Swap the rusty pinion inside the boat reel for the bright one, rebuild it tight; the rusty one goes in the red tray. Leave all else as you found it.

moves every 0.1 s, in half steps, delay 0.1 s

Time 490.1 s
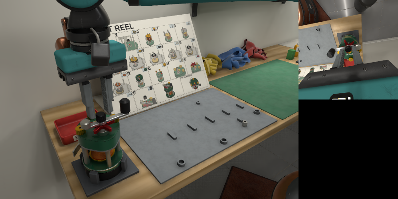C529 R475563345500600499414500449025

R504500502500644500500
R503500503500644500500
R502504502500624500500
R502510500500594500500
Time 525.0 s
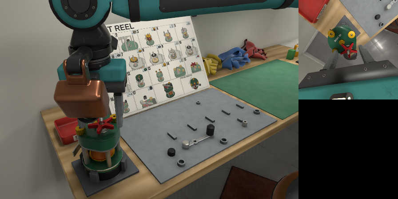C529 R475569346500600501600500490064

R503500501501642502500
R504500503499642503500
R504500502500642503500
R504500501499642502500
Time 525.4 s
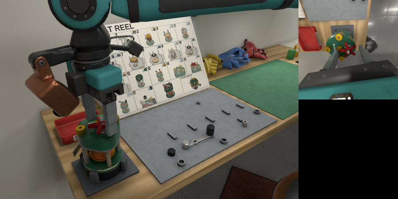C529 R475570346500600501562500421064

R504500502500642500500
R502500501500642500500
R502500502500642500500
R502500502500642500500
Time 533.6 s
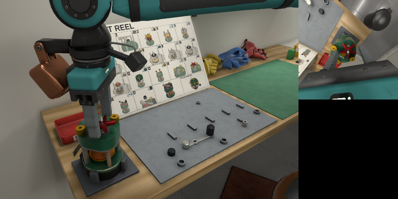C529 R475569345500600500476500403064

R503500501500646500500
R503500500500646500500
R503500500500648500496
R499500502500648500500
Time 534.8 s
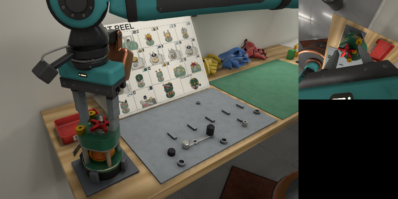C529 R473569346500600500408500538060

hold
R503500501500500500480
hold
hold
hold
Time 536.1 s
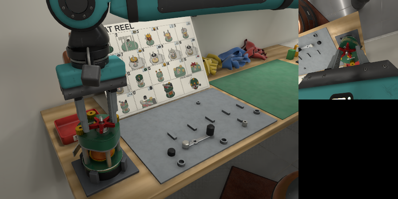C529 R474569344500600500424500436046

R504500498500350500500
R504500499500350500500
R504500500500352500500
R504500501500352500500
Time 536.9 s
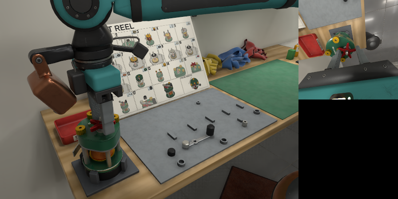C529 R476569345500600501571500430046

R504500504499358501500
R502500503500358500500
R501500504500358500500
R501502504500358500500
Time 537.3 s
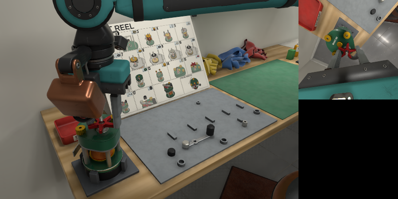C529 R476569347500600501600500502046

R498502504500358500500
R497502503500358500500
R497502501500358500500
R497500500500358500500
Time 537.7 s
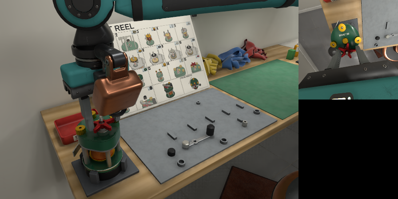C529 R475569347499600501575500566046

R497500500500360500500
R498500501500394500500
R500500500500436500500
hold
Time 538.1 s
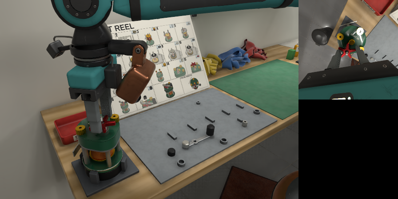C529 R474569347499600500512500599046

hold
hold
hold
R504502500500500500518
hold
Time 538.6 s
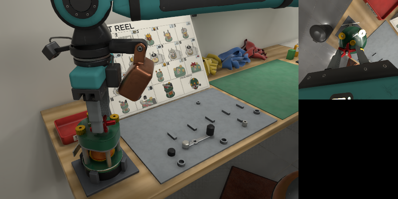C529 R474569347499600500508500600046

hold
R502498502
R502498500500516500500
R500500496500558500500
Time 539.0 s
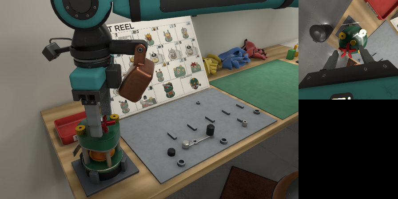C529 R474569347499600500508500600064

R499500494500600500500
R499500496500628500500
R501498497498640501500
R502498499498646501500
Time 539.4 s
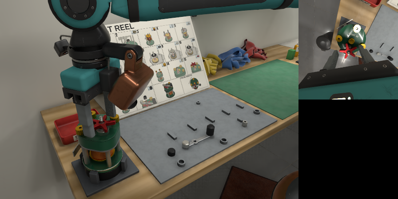C529 R474569346500600501550500587064

R503498500499648501500
R503498502500648500500
R504500502500646500500
R504500501500646500500
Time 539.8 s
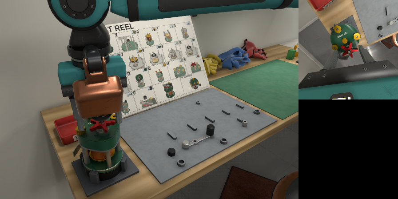C529 R474569346500600501598500522064

R504502500500648502500
R504500501500648502500
R503500501501648502500
R504500502498646501500
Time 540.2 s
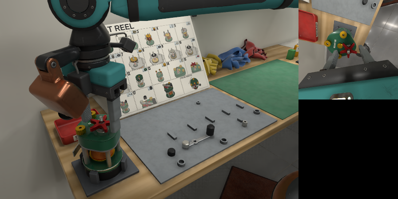C529 R475569346500600501582500442064

R503500503499646501500
R503500502499648502500
R504498501500648500500
R504500500500648500500
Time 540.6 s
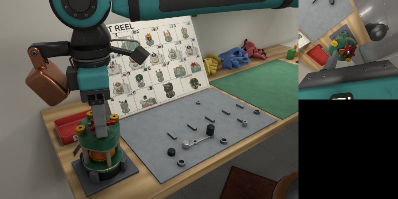C529 R475569346500600500512500401064

R502500502500646500500
R503500501500648500500
R503500501500648500500
R503500500500648500500
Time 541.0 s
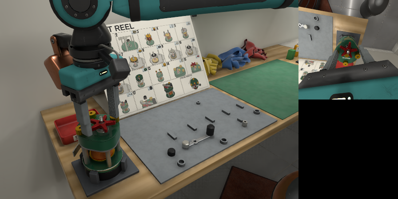C529 R475569345500600500426500432064

R502502501500646500496
R498500504500646500500
R495500505500634500500
R496500506500592500500
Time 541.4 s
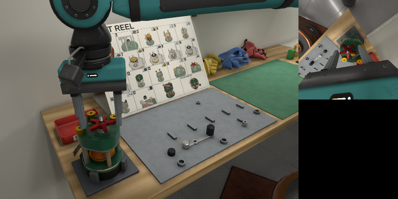C529 R474569345500600499400500499060

R499500504500548500500
hold
hold
hold
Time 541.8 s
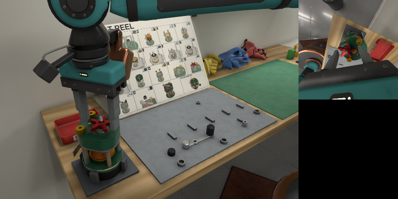C529 R473569346500600500408500538060

hold
hold
R503500501500500500480
hold
hold
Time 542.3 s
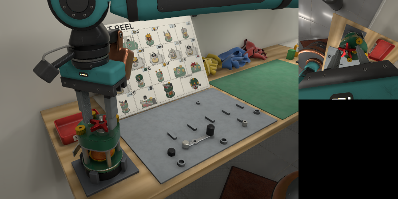C529 R473569346500600500408500538046

hold
R503500501500486500500
R502500499500444500493
R501500497500400500500
R501500496500370500500
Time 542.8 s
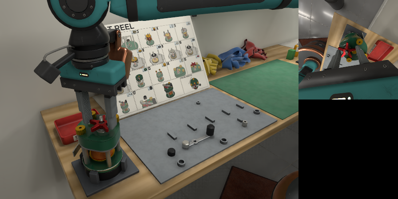C529 R473569346500600500405500530046

R501500494500358500504
R502500494500354500500
R505500495500354500500
R506500496500354500500
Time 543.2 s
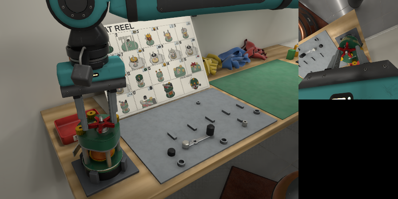C529 R474569345500600500410500456046

R508500496500352500500
R509500498500352500500
R509500500500352500500
R509500502500356500500
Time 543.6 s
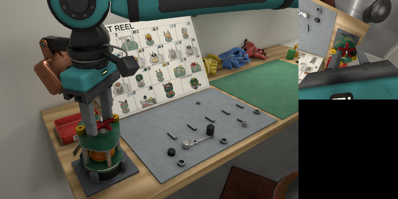C529 R475569344500600500473500404046

R508500501500358500500
R508500503500360500500
R509500505500360500500
R508500507500360500500
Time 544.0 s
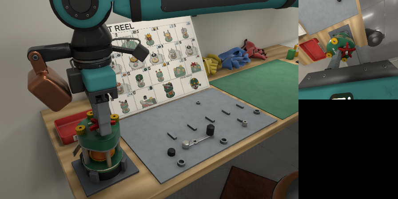C529 R476569345500600500560500420046

R506500508500358500500
R505500506500358500500
R503500507500360500500
R502500508500360500500
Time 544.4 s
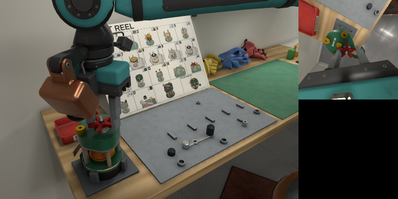C529 R476569346500600500599500487046

R500500508500360500500
R501500508500360500500
R500500506500360500500
R498500506500360500500
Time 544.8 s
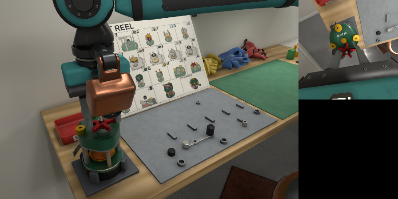C529 R475569347500600500579500562046

R497500506500360500500
R498500504500384500500
R499500503500426500500
hold
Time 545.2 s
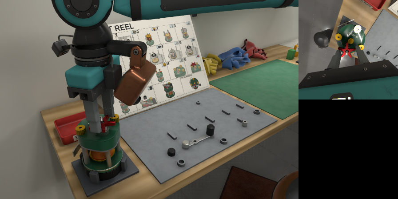C529 R475569347500600500523500597046

R501500504500488500500
hold
hold
hold
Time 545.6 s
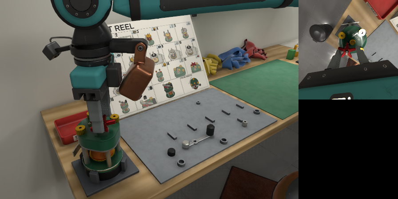C529 R474569347500600500507500600046

R502500502500500500518
hold
R502500502
hold
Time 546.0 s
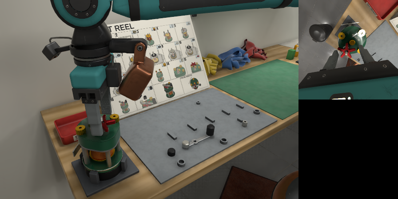C529 R474569347500600500507500600064

R502498500500508502500
R502498496500546502500
R501498492500588500500
R501500494500622500500
R501500496500638500500
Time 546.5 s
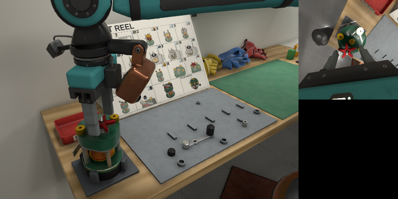C529 R474569347499600500527500596064

R502500499498644501500
R503498500498646501500
R504498501499648502500
R504500502500648500500
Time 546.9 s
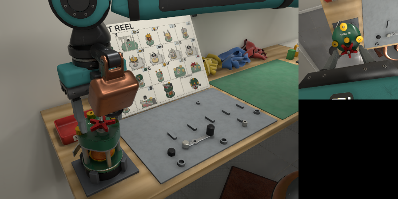C529 R474569346500600500588500548064

R504500501500648500500
R504500502500648500500
R504500501500648502500
R504500501501648502500
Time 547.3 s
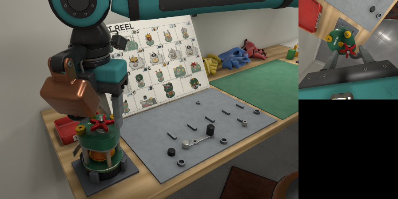C529 R475569346500600501594500466064

R503500501500646500500
R503500500499646501500
R502500501499646502500
R502500501499648502500
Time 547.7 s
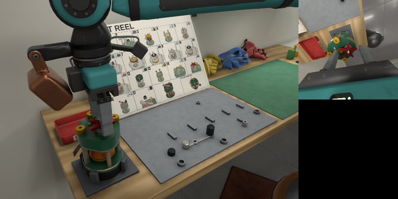C529 R475569346501600500538500408064

R502500500500648500500
R502500502500648500500
R502500501500648500500
R501500502500648500500
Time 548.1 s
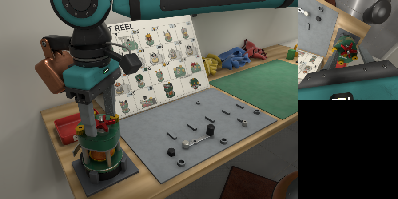C529 R475569345500600500457500410064

R501502502500646500500
R500502500500646500496
R499502502500646500500
R497500503500642500500
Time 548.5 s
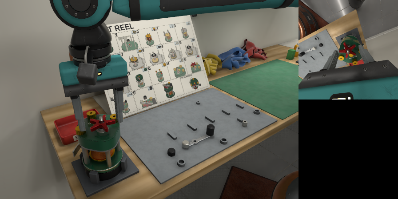C529 R474569345500600499402500482060

R496500504500606500500
R499500504500562500500
R501500502
hold
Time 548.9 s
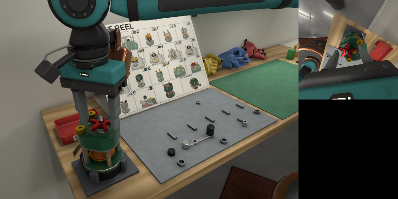C529 R473569346499600500407500537060

hold
hold
hold
hold
R503500501500498500480
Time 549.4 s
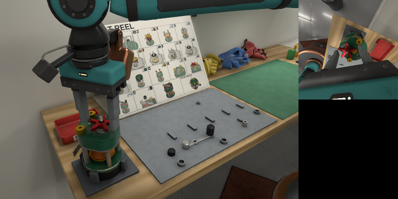C529 R473569346500600500408500539060

hold
hold
R503500501500500500500
R503500501500480500500
R502500499500436500493
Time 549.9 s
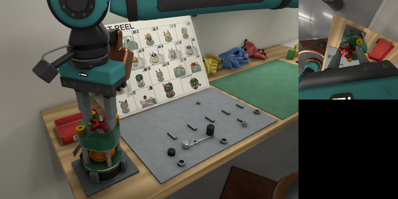C529 R473569346500600500408500538046

R501500497500394500500
R501500498500366500500
R502498496500356500504
R502498496500354500500
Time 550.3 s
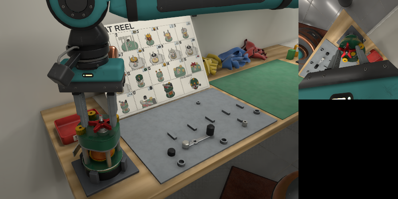C529 R474569345500600500400500492046

R503498497500354500500
R504498497500354500500
R504498498500352500500
R504498499500352500500
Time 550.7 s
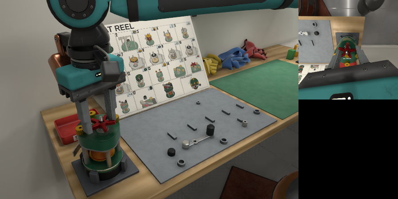C529 R474569344501600500439500421046

R504498500500352500500
R504498501500354500500
R504498502500354502500
R506498503500352502500
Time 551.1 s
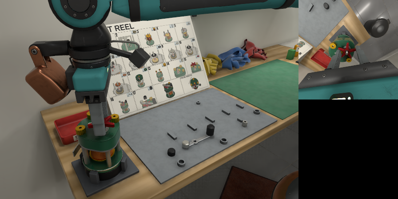C529 R476569345501600500518500402046

R505498504499352502500
R504498505499352502500
R503498506499354501500
R501498506500356500500
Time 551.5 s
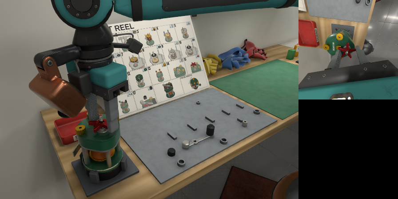C529 R476569346500600501585500447046

R500500506500358500500
R501500504500356500500
R500500504498356500500
R499498504500356500500
